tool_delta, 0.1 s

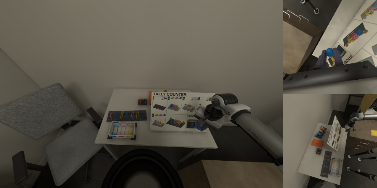R 335 517 248, 0 100 0, -68 0 73, 23. Base. Camera 701, 0 71 71, 100 0 0

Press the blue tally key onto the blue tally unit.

R496516453500500497477 B500500500
